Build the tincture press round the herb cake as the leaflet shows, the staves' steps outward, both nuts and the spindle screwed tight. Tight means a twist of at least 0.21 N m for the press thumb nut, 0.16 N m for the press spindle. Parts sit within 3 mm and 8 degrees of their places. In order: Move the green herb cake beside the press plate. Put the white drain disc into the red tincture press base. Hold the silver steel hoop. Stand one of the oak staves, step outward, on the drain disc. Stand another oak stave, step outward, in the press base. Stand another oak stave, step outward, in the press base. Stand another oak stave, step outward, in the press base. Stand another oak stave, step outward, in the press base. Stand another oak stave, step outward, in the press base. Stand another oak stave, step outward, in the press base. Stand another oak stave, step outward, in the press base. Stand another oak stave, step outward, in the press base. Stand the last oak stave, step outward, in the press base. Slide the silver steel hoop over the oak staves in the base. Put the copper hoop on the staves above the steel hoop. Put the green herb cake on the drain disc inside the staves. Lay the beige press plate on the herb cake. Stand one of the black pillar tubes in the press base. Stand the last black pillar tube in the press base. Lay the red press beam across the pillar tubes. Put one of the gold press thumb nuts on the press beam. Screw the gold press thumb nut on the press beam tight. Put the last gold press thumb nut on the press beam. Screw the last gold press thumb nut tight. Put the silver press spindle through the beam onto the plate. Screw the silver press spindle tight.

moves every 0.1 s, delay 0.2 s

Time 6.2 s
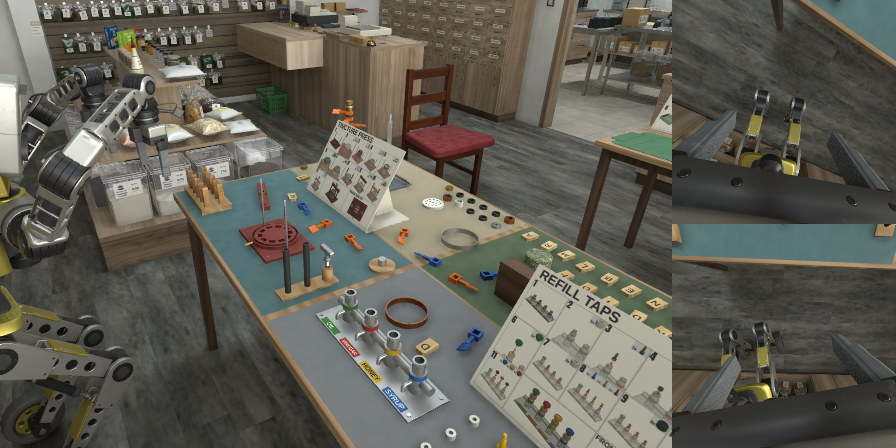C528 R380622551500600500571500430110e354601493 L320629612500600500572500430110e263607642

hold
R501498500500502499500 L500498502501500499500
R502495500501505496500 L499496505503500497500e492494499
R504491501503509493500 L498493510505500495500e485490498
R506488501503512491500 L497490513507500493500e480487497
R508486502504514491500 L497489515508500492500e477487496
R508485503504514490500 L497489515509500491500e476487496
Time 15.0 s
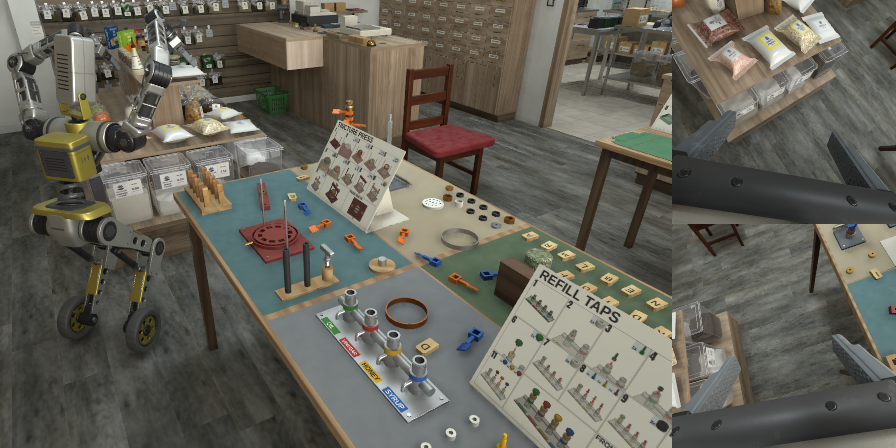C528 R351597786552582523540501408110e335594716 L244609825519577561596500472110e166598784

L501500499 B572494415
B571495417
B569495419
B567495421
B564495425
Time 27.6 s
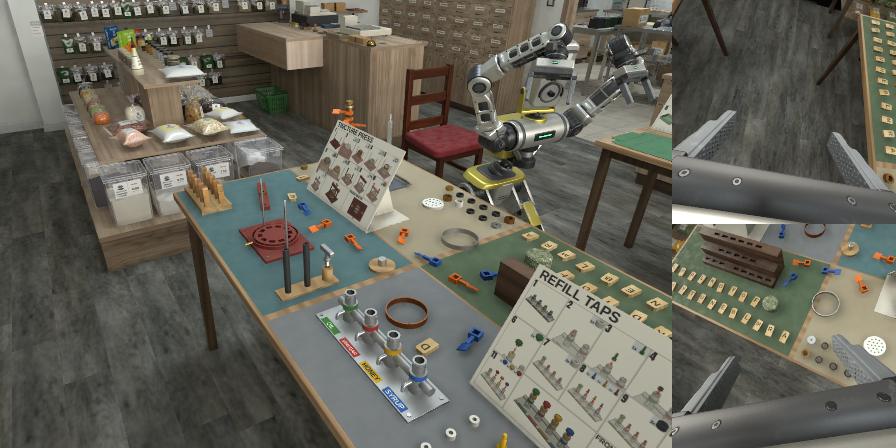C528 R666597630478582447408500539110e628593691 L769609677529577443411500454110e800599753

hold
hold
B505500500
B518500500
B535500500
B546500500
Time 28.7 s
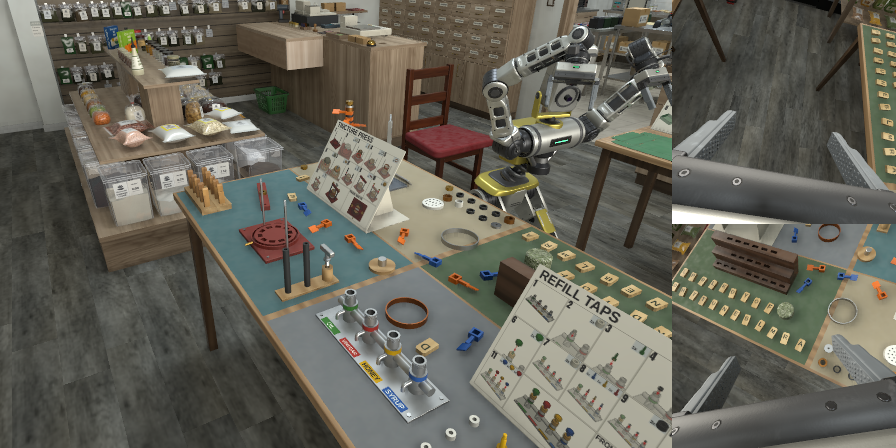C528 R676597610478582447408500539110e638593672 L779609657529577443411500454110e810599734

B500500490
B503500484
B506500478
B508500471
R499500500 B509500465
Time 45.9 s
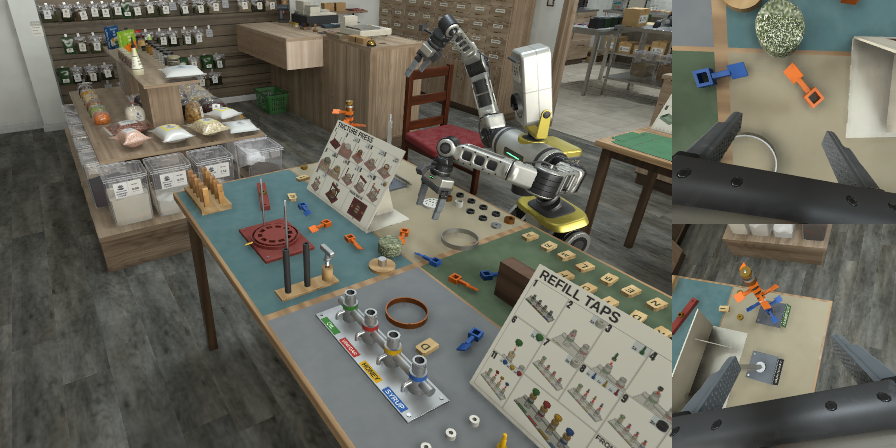C528 R576597739452582532556500583110e643594763 L575677599478597493468500595096e648638568

L538496536503500494500
L525499541502501493500e490491511
L511502548502502493500
L504504554502502493500
L503505556502502494500
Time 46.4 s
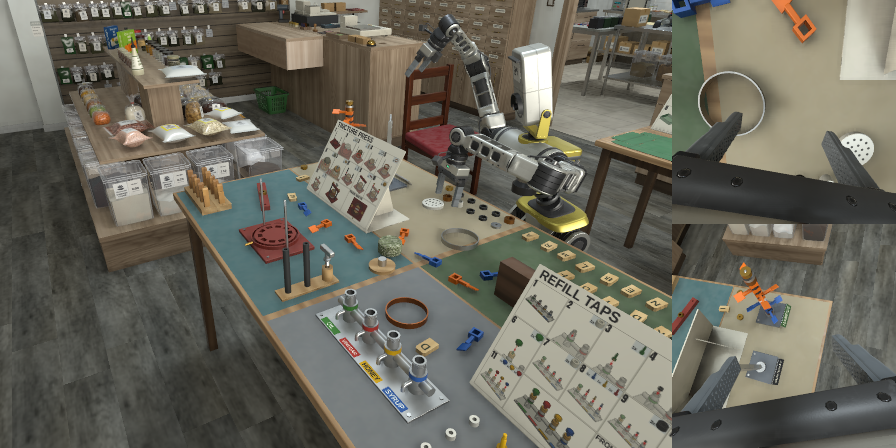C528 R576597739452582532556500583110e643594764 L592675618489599496469500595096e649635568

L501505555502503494500
L500507553502503494504
L499514551e478501536
L498519547501500499500
L497517537501500500500
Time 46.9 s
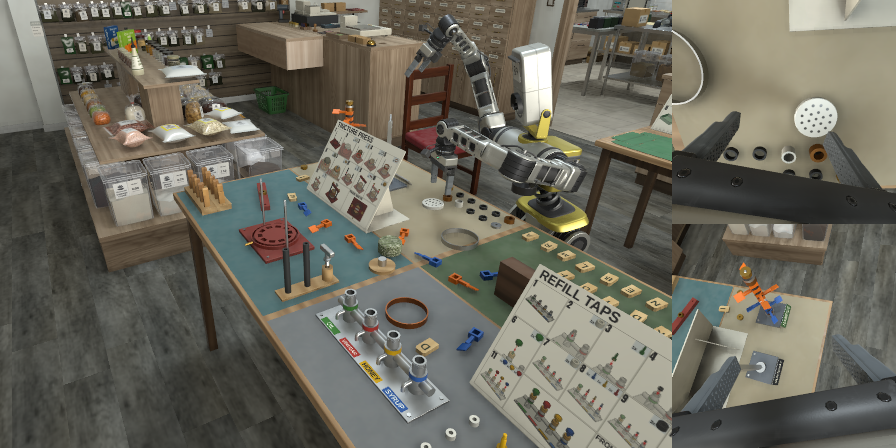C528 R576597739452582532556500583110e643593764 L593678647500600499473500596100e634633586

L497512526
L499507513
L500502504500500500503
L500500500
L500500500500500500495
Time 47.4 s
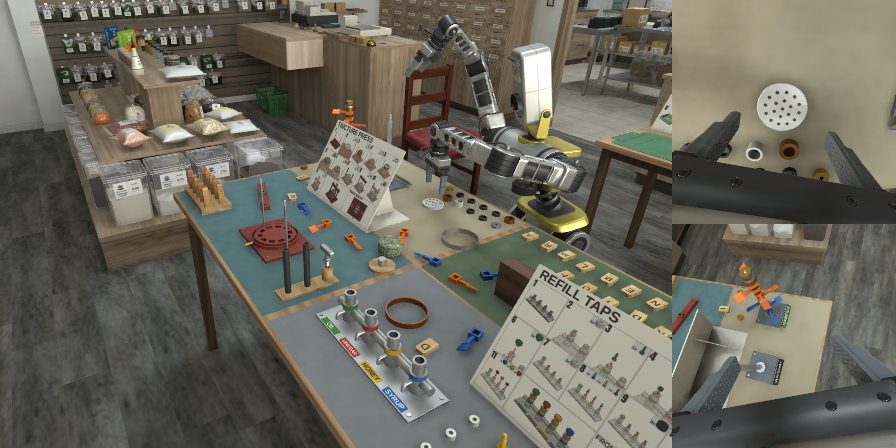C528 R576597739452582532556501583110e643594764 L592685662500600500473500596100e627635598

hold
hold
L499506499
L499513499
L499520498
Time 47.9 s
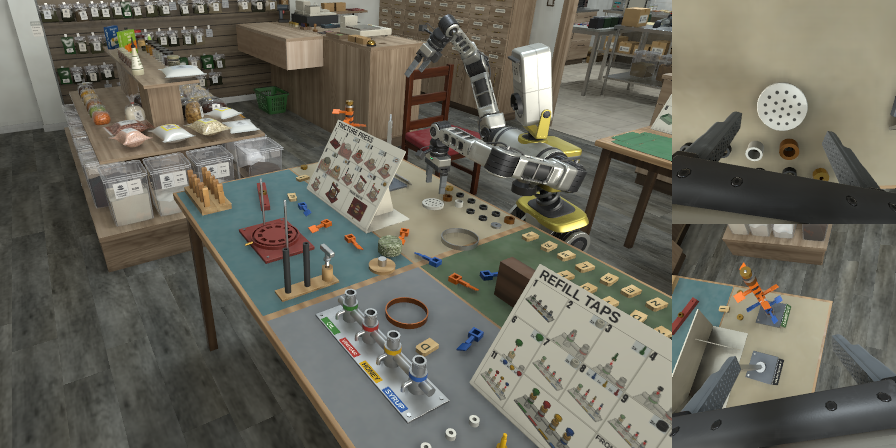C528 R576597739452582532556500583110e643594764 L592685662500600500473500596097e627635599

L499524497
L500526498501500501500
L501525499
L500519499
L499514500
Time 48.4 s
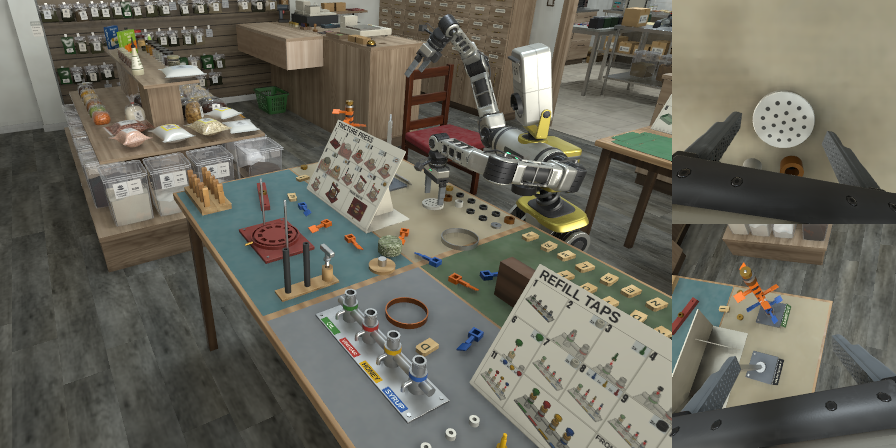C528 R576597739452582532556501583110e643594764 L592697661500600501473499596097e626640597

L499507500
hold
hold
hold
L500501500500500500492
L500502500
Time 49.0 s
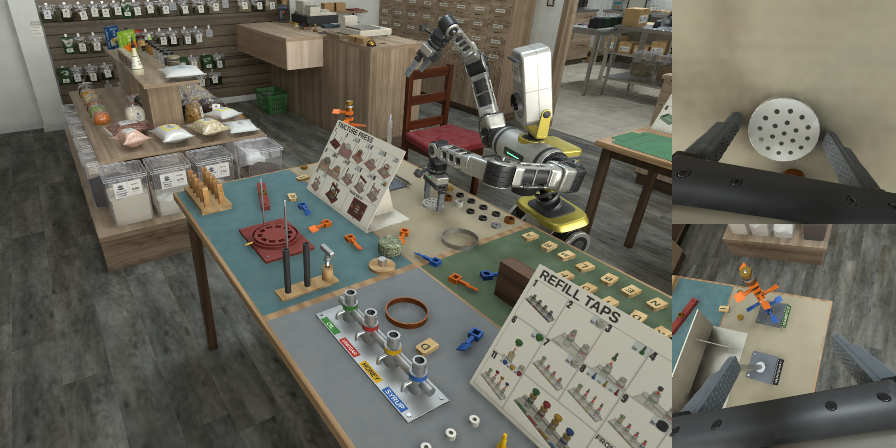C528 R576597739452582532556501583110e643594764 L591702660500600501473499596097e625643596

hold
hold
L500500500500500500460
L500500500500500500460
L500500500500500500490
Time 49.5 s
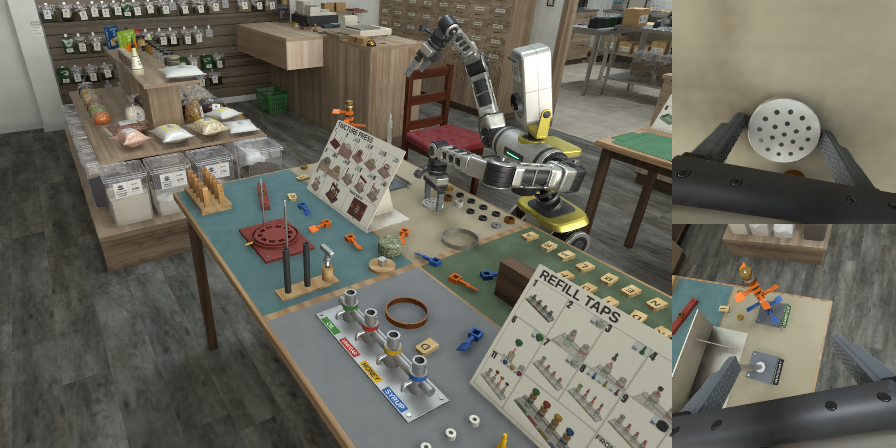C528 R576597739452582532556501583110e643594764 L591702660500600501473499596079e625644596

L500500500500500500490
L500500500500500500490
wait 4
L500488500
L500476499499501500500
L504467491
L509465481e512479485
L514467468
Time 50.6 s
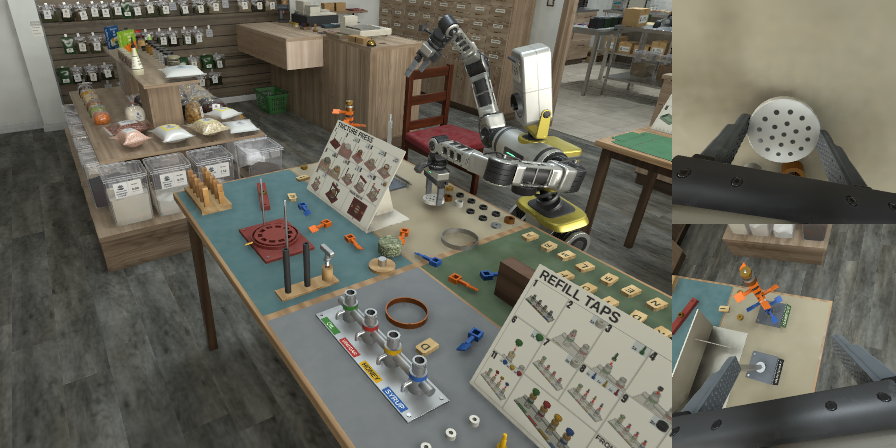C528 R576597739452582532556501583110e643594764 L592696660499600500474500597078e626641596

L517473460
L519477458
L519477459
L520476457
L520476455
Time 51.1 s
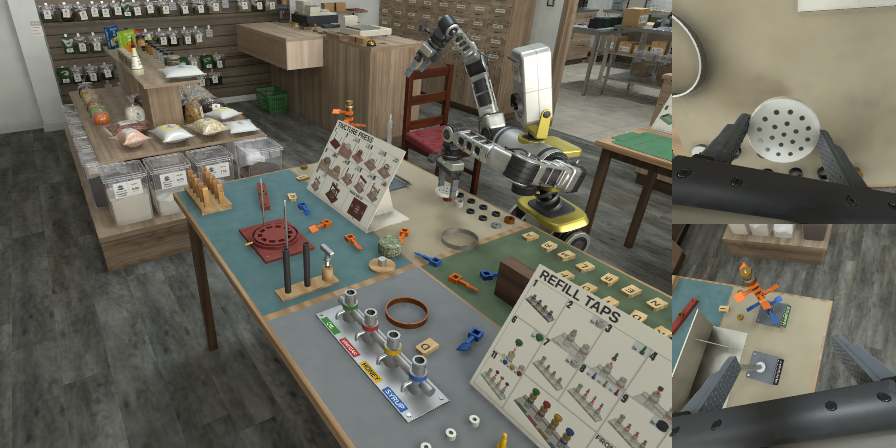C528 R576597739452582532556500583110e643593764 L600681642499600500474499597078e636634582

L519478457e532496472
L519479458
L520483456
L520486452e539501476
L520490451e542499479
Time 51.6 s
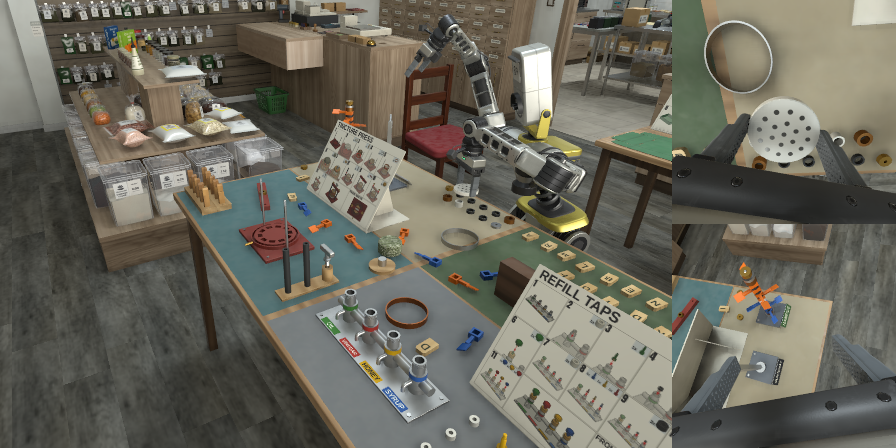C528 R576597739452582532556501583110e643593764 L610669619499600500474499597078e653632566

L520491452
L521492453
L521493453
L523494453
L524494452e538508492
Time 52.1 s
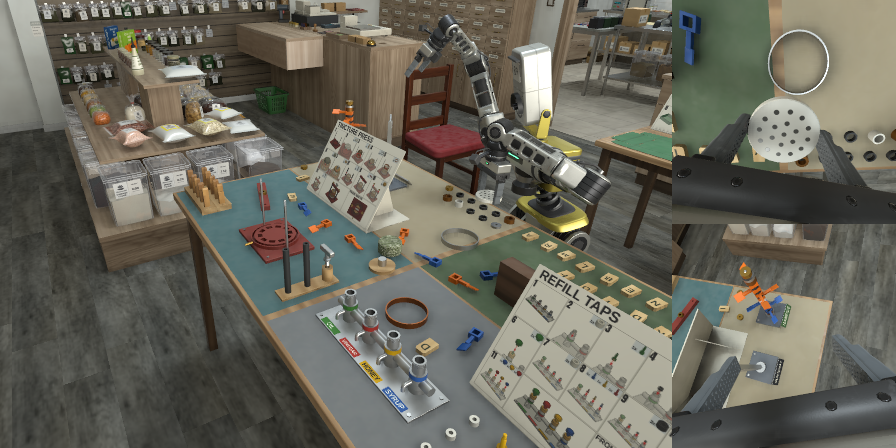C528 R576597739452582532556501583110e643593764 L621664594499600500474499597078e674635555

L522493452e539499496
L519492455e535494500
L515494464e527494501
L512497475e519496502
L506499487
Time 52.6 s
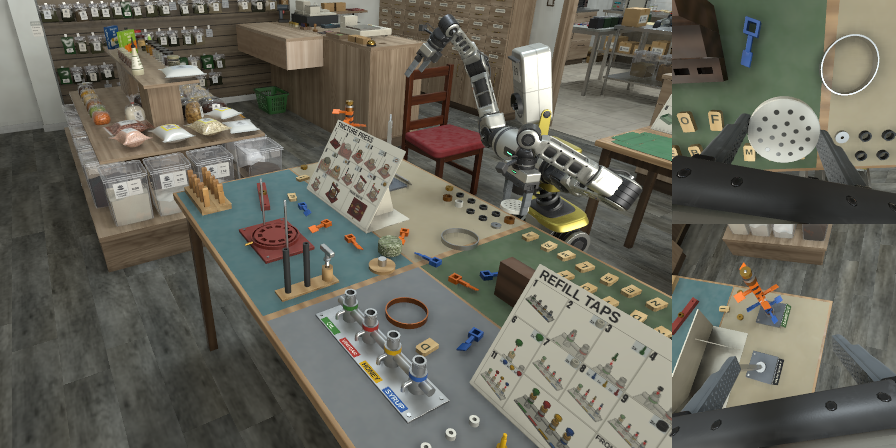C528 R576597739452582532556501583110e643593764 L633660569499600501474499597078e693638551

hold
hold
hold
hold
R500500501
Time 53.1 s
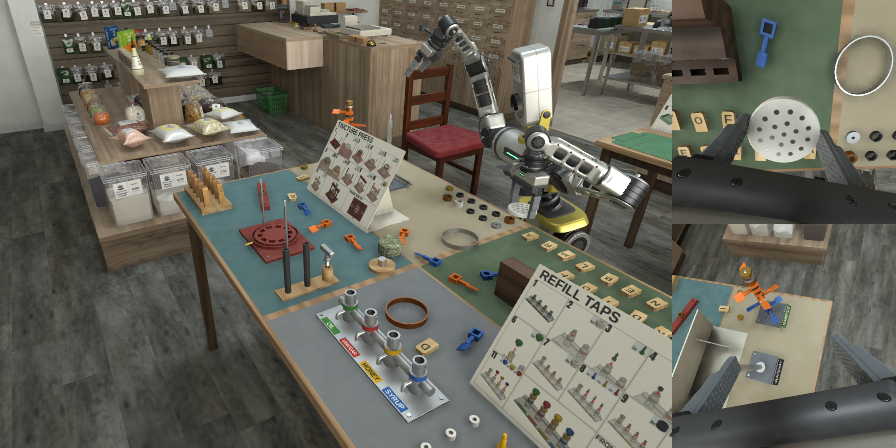C528 R576597739452582532556500583110e643594763 L635660565500600500474500597078e698638551

R501500503
R503500507499501501500
R505499511498503501500e508500507
R506499515498503501500
R508500518498503501500e512502510
R509501522497504501500
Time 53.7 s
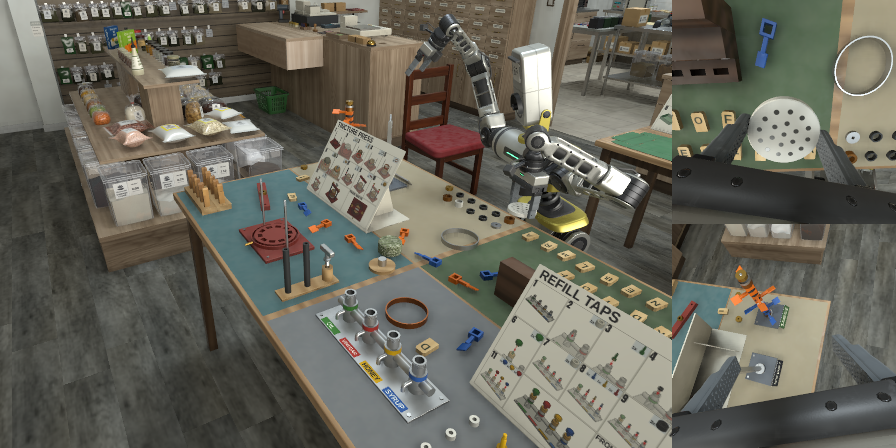C528 R578597742452582532558502581110e645594765 L635660565500600500474500597078e698637551

R511502524496505501500e515505513
R512504527496505500500e518506514
R514505529495505500500e519508516
R515508530494505500500e519511518
R516511531493505500500e520514519
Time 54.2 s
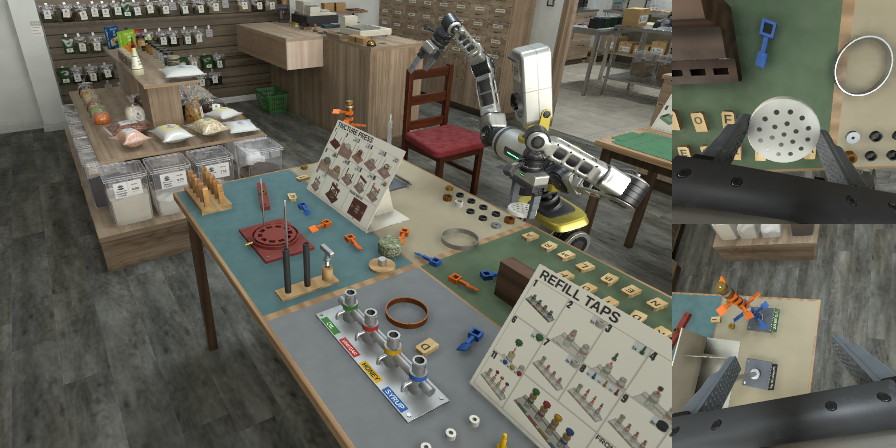C528 R583598755454583530564508576110e652596772 L635660565500600500474500597078e698637551

R516515531492505500500e520517520
R516518531491504500500e520519521
R515521529491503499500e519521521 L500499500
R515525527490502499500e518524520
R513529523489501498500e516527520
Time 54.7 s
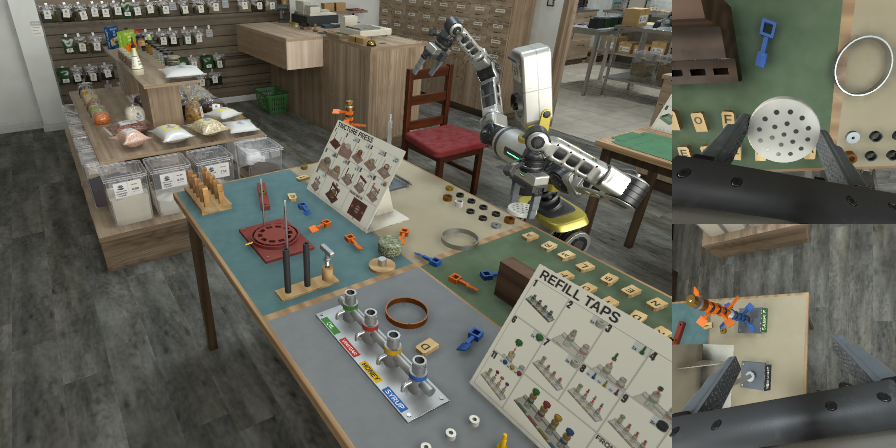C528 R591605771455587521570519569110e663605783 L635660565500600500474500597078e698637551

R512532519488500498500e514529520
R510534514487499498500e511531519
R507536509487498498500e508533518
R504537504487496497500
R502538499487495496500
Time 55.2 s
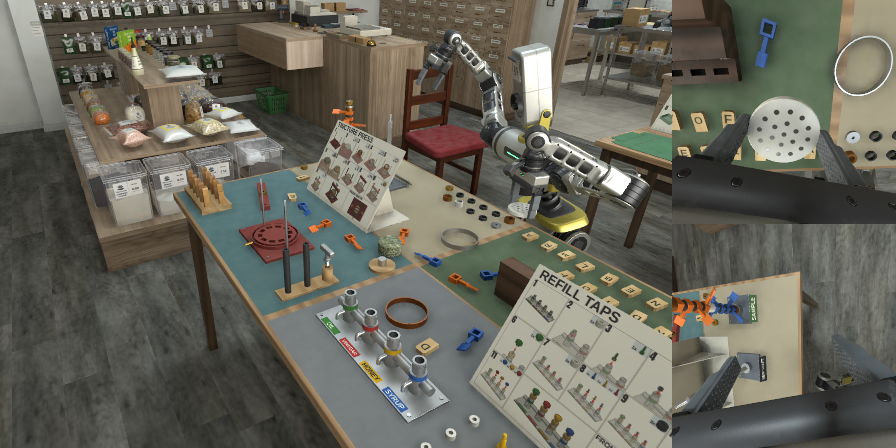C528 R597622782458591501571532563110e671620794 L635660565500600500474500597078e698637551

R499539494488495495500
R497539488489494495500e491532511
R495537482491493495500e485533509
R494533477492492494500e480531507
R493529472494490494500e476527505
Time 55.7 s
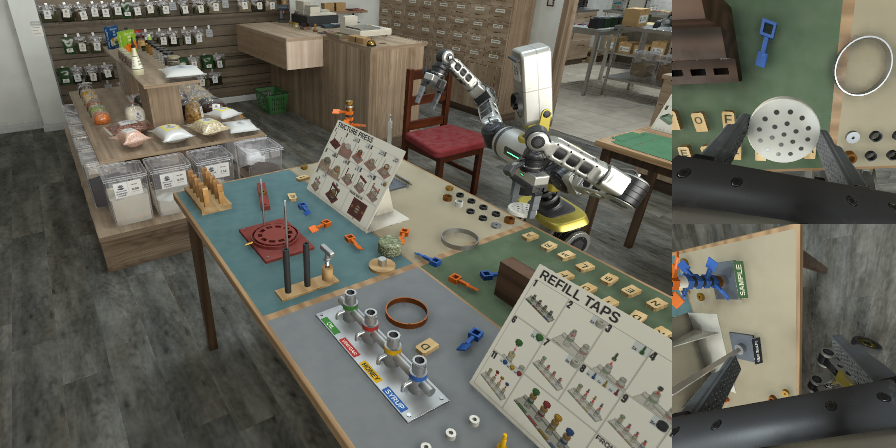C528 R597642779466591477567541562110e670638802 L635660565500600500474500597078e698637551

R493525468495489495500e474524504
R495521466497488496500e473519501
R496517465499488497500e472515499 Le500500500
R498514465501488497500e470512498
R499510465503487498500
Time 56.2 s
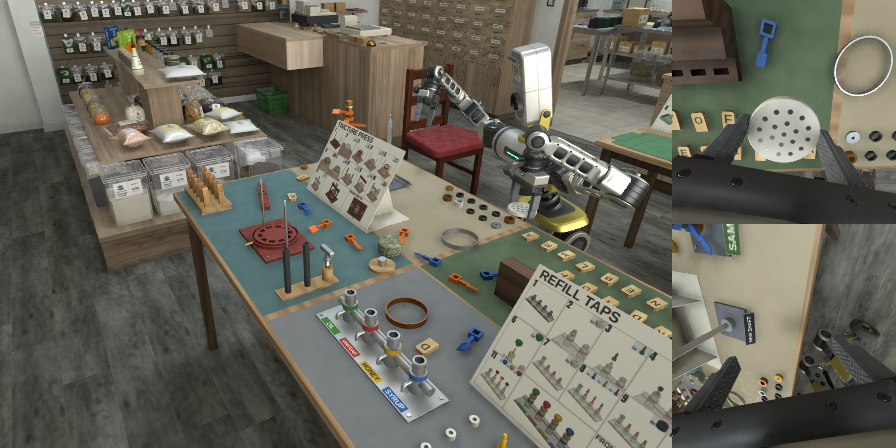C528 R594657763480591464558541570110e657652804 L635660565500600500474500597078e698637551

R501508466504488499500e472502495 Le500499500
R503506469505489499500
R504504472506489500500
R505504475508490500500
R506502478508491501500e479491492
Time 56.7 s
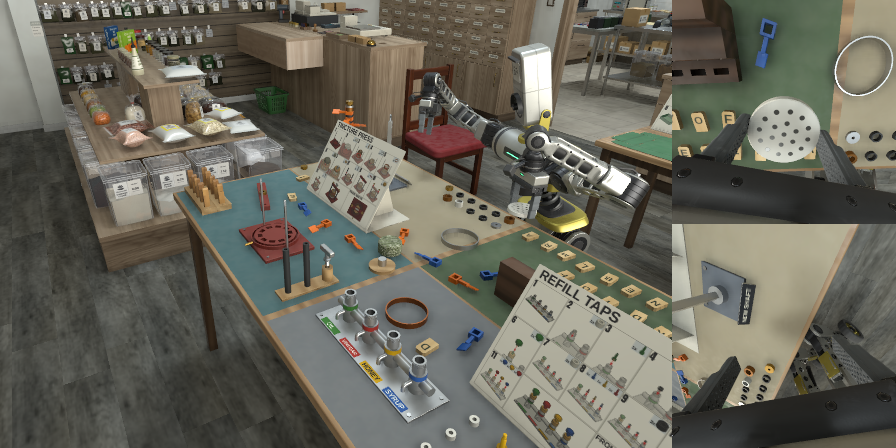C528 R594661745490594468542534584110e642655802 L635660565500600500474500597078e699637551

R506502482508492501500e485487493 Le501499501
R506502485509493502500
R507500486510494502500e488482493
R507500489510495502500
R506501493508496502500e494485495
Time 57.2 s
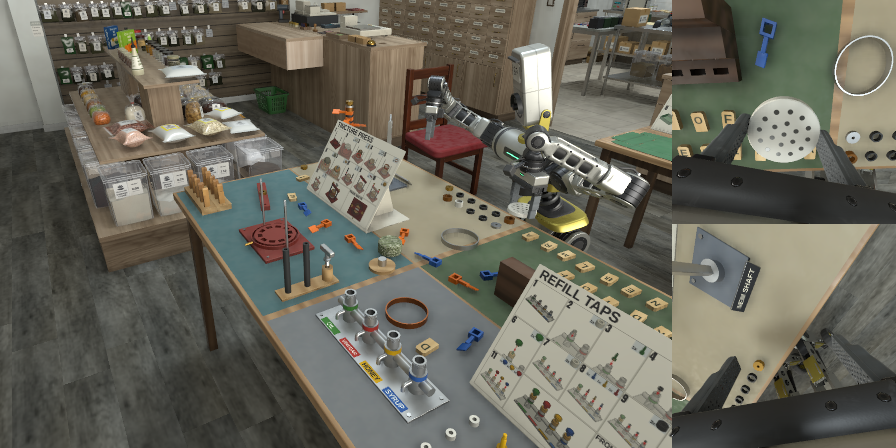C528 R598662735491598482528520594110e633650798 L635660565500600500474500597078e699637552

R505501495508497502500
R505500496507497502500e497487495
R504501497506498502500
R503500499505499502500
R503500500505499501500e499490497
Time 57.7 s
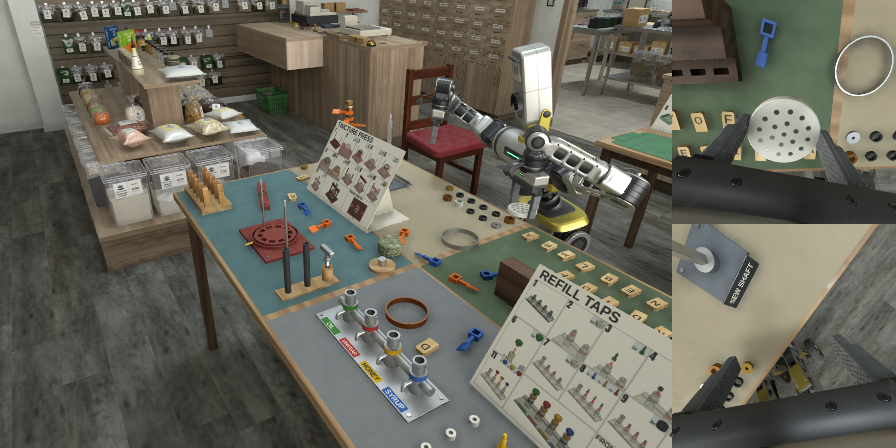C528 R601663731489599496522507597110e629642795 L635660565500600500474500597078e699637551

R502500500504499501500
R502500499503499501500
R501500500
hold
hold
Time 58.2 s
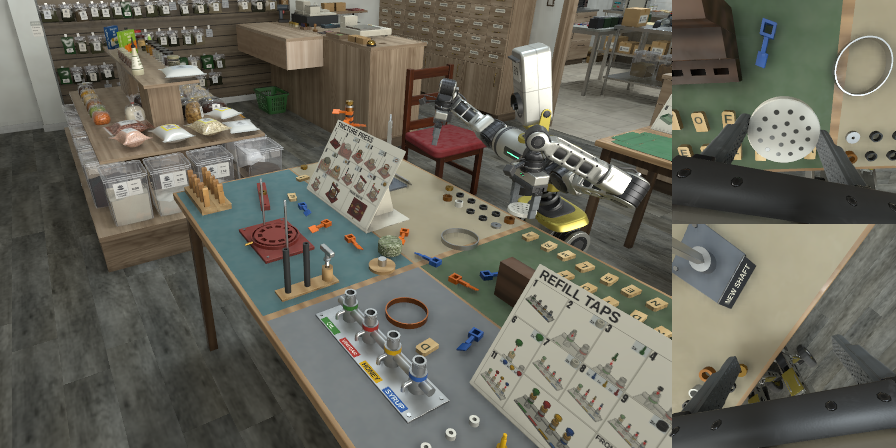C528 R602663731486599503520500598110e628638793 L635660565500600500474500597078e699637551

R500502489500500499495
R499504477500500499485e490483488
R500505464500500499500
R502506456499499499490
R503506452499499498500
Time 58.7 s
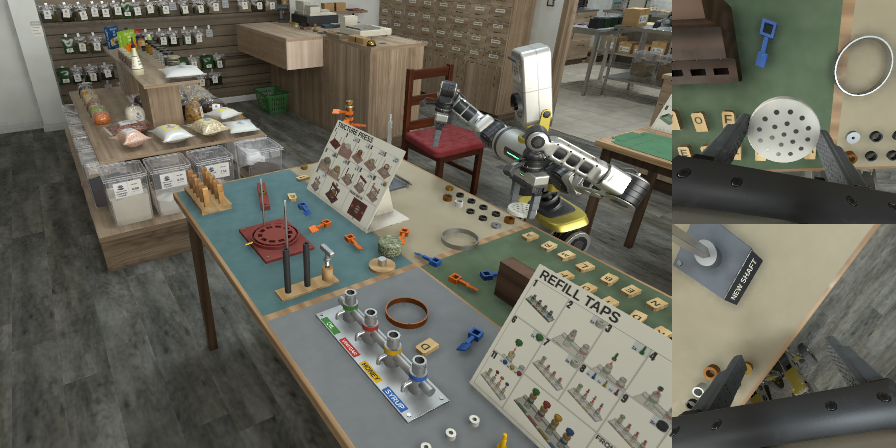C528 R602664725487599503520500598095e626634790 L635660565500600500474500597078e699637551

R502505451499499498490e478472463
R501505450499499498500
R501506450499499498490
R502507450499499498500e481482455
R503506451499499498490
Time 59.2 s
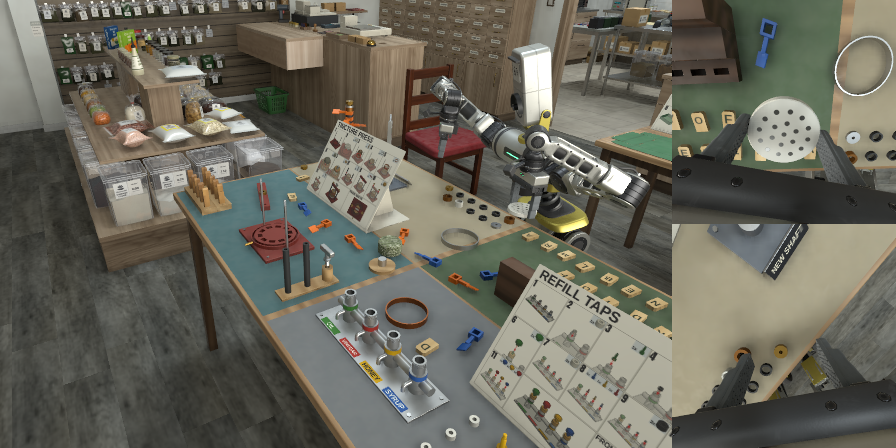C528 R603667699490600502519499598065e614620772 L635660565500600500474500597078e699637552

R503506452499499498500
R503508451499499498493e487492454
R502509451
R501510451499500499496
R499511453499500498500e493502455
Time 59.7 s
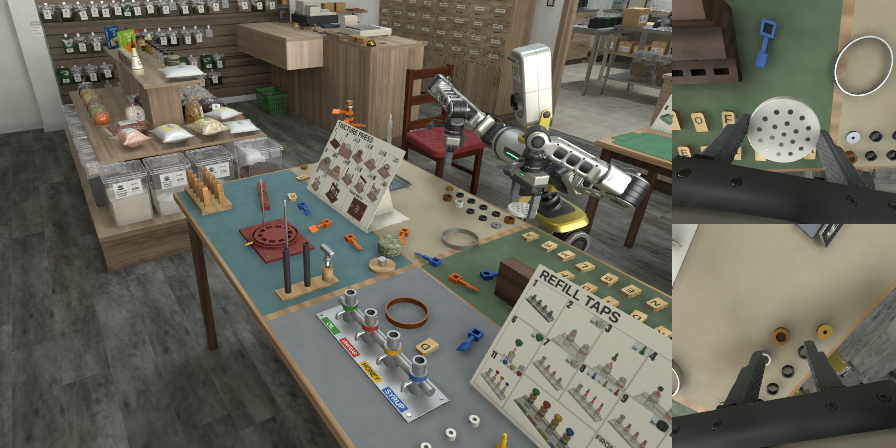C528 R604671674494600502517499599048e605613747 L635660565500600500474500597078e699637552

R498512454498500498496
R498514453
R498515452499500499496
R498515452
R499515452499499499496e506513453
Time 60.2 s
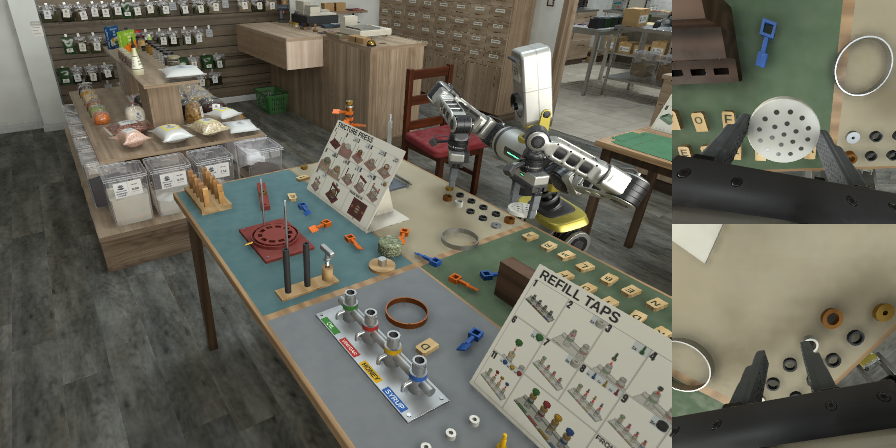C528 R604677649497600501517500598036e602614722 L635660565500600500474500597078e699637552

R500514452
R501513452499500499496
R500514453
R500514456
R500511464499500500500
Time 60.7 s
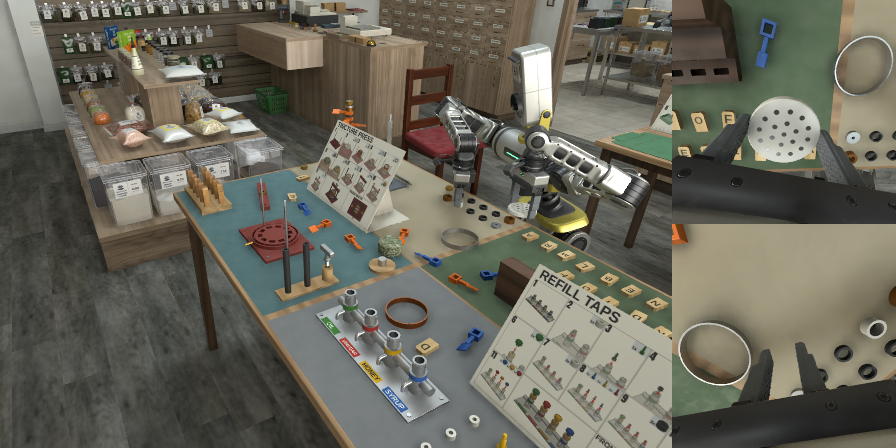C528 R604685623499600501517500599028e605622697 L635660565500600500474500597078e699637552

R499506475
R499503487
R499501495500500500503
hold
R499500501500500500496
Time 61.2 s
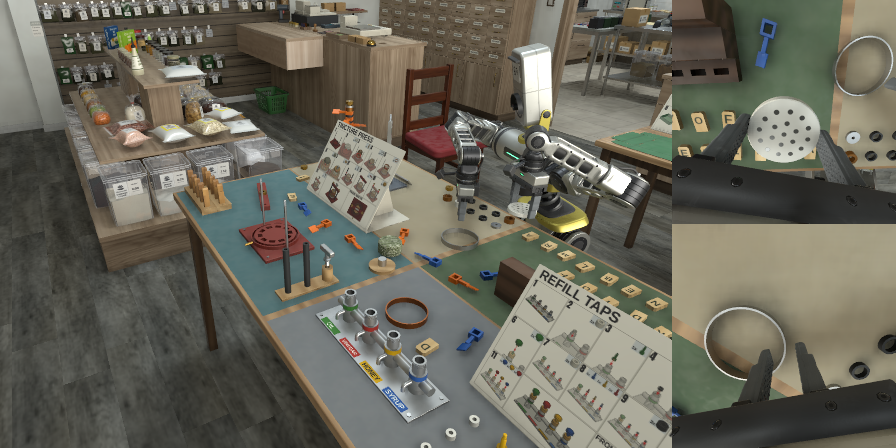C528 R605689609500600500517500599028e612631681 L635660565500600500474500597078e699637552

hold
R500499500
hold
hold
hold
R500505500
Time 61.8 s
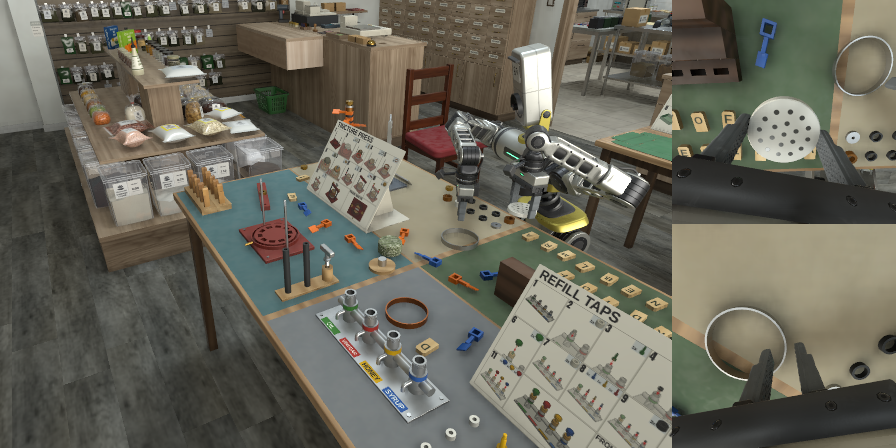C528 R604689609500600500517500599026e613632681 L635660565500600500474500597078e699637552

R500510501
R500516501
R499519501
R499520500
R500520500
R500517500
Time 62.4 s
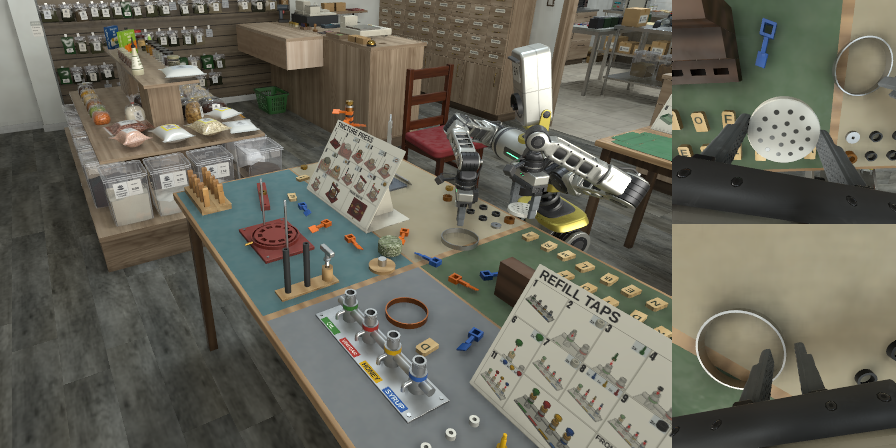C528 R604695609500600500517500599026e611634681 L635660565500600500474500597078e699637552

R500512501
R500505500
hold
R500500500
hold
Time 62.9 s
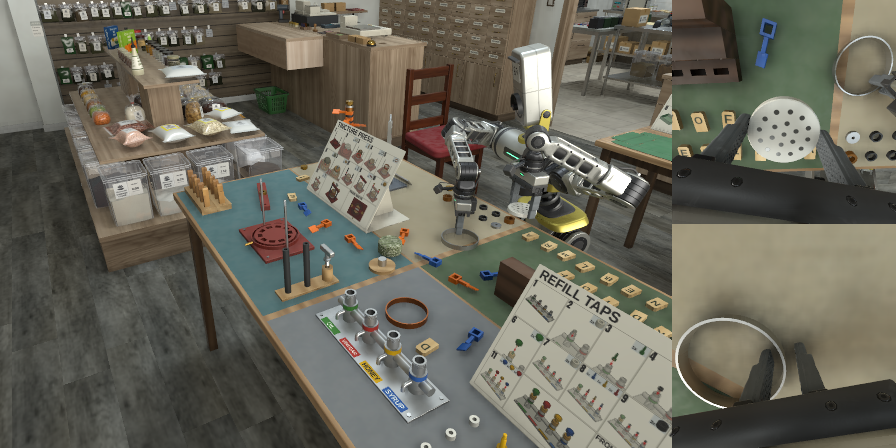C528 R604702610500600500517500599026e610637681 L635660565500600500474500597078e699637552

R500500500500500500474
R500500500
hold
hold
hold
hold
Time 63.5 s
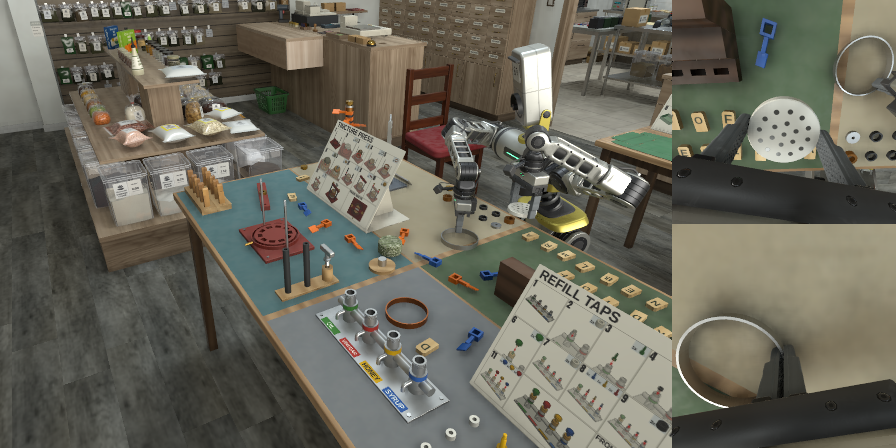C528 R604702610500600500517500599003e610637681 L635660565500600500474500597078e699637552

R500496500
R500492501
R500486500
R500482499
R500479498
R500479499e505489500
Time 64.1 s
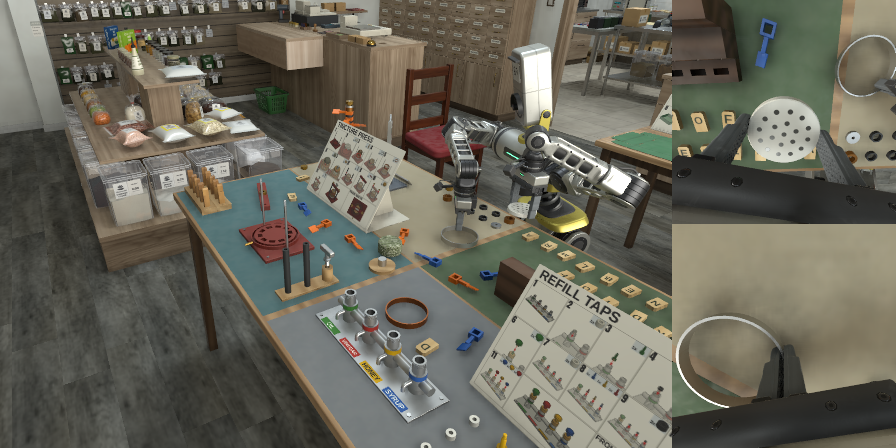C528 R604699610500600501517500599003e610636681 L635660565500600500474500597078e699637552

R500483500
R500489500
R500494500
hold
R500500500499500500500
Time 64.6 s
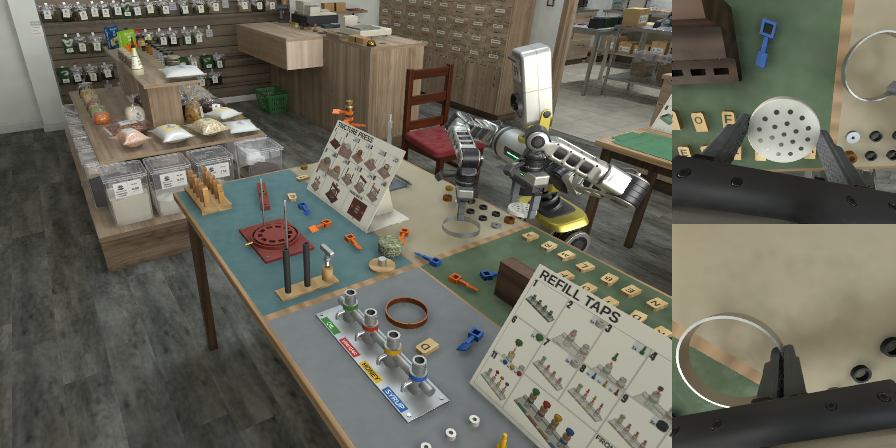C528 R604690609500600500517500599003e612632681 L635660565500600500474500597078e699637551

hold
hold
R500499500
R500494500e501494499 L500495500e499496500
R500486500e501486499 L500487500e499488500
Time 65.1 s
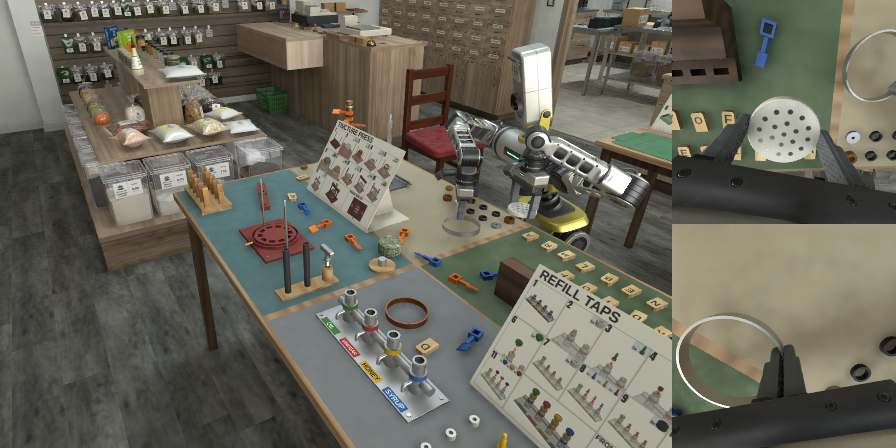C528 R604690609500600500517500599003e612631681 L635660565500600500474500597078e699637552

R500479500e501480499 L501478500e498481500
R500474500e501478500 L501474500e498478500
R500477500e500480500 L500478500e499479500
R500480500e500481500 L500481500e499480500
R500482500e500482500 L500482500e500481500
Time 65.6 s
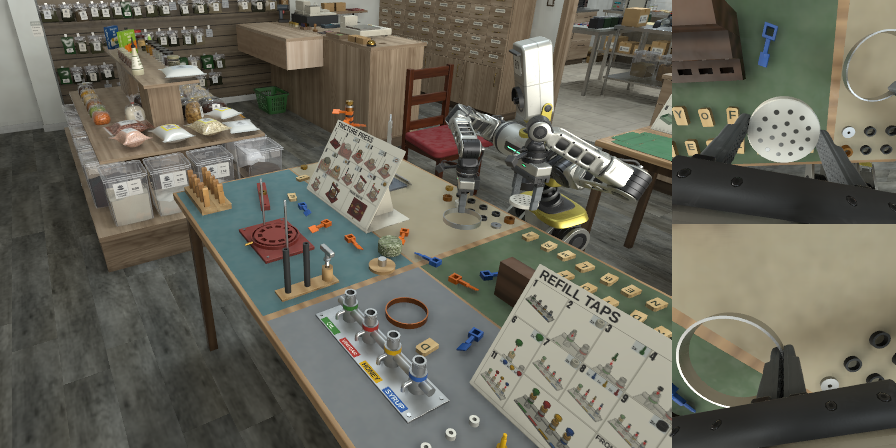C528 R604682609500600500517500599003e613624681 L635652565500600500474500597078e698630552

R500485500e499483500 L500484500e500483499
R500492500e499487500 Le501488499
hold
hold
L500499500
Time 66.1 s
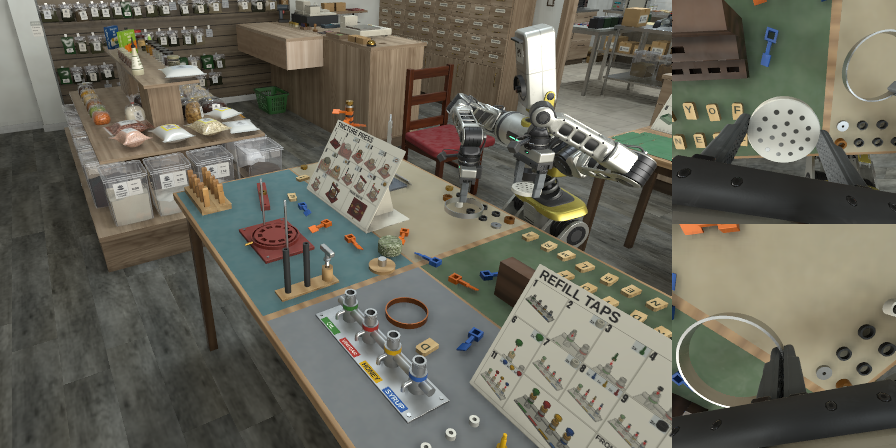C528 R604673609500600500517500599003e612615681 L635643565500600500474500597078e698621551

hold
R500498501 L500499501
R499495509500503500500 L498499506
R499490520500506500500 L495498512
R498484532500509500500 L491498521
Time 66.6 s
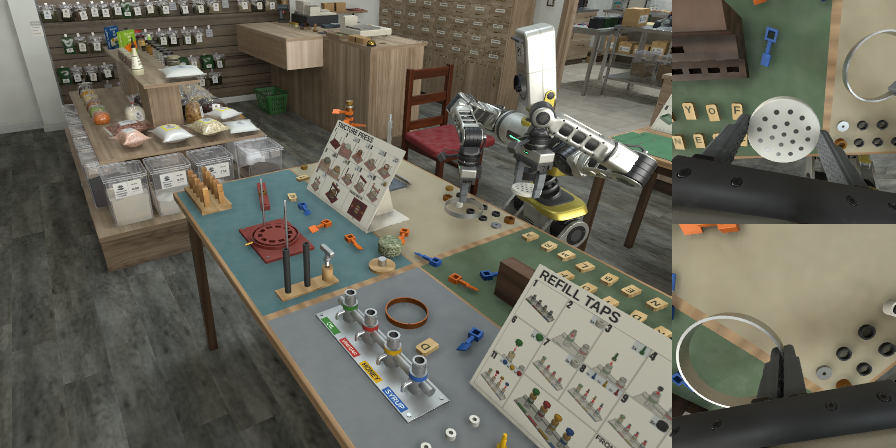C528 R604674610500600500517500599003e612615681 L635644565500600500474500597078e699621551

R498479539500511500500 L488498527
R497477542500513499500 L487497529500499499500
R498478542500513499500 L488495528
R498478543500513500500 L489495529
R499477545500513500500e498478544 L490496530e487483508
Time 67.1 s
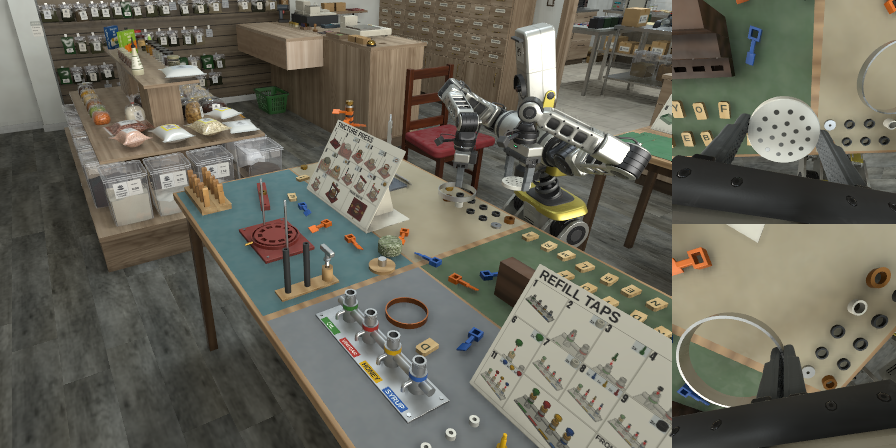C528 R603665626500600500533500594003e606605698 L630643575500600500474500596078e693615553

R499476546500513499500 L490496530
R499476545501513499500 L489495529
R498477545501513500500 L489496530
R497478545500513500500e508488544 L490497530
R497479545500513500500 L490497531501499500500
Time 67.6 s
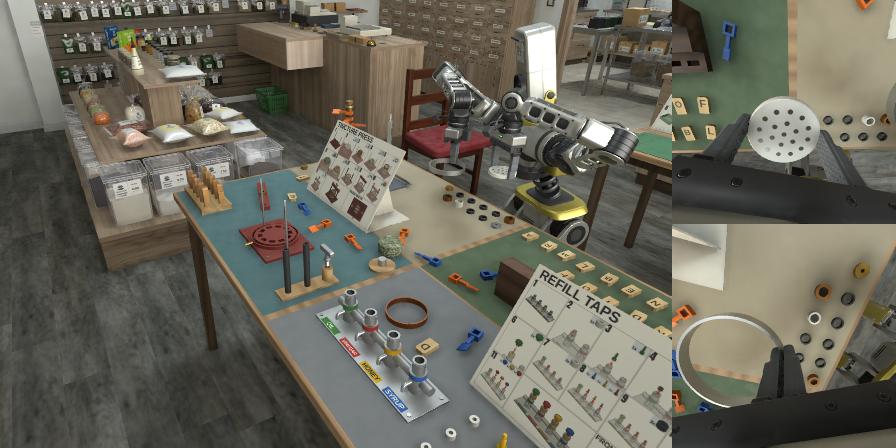C528 R602653649500600499555500584003e604595722 L625640591501600500473501596078e684606558

R496479544501513500500 L489497530e484483515
R496479543501513500500 L489497528
R497479543500513500500 L489496527
R498483536500511500500 L491497522
R499488526501507500500e510499522 L493498516
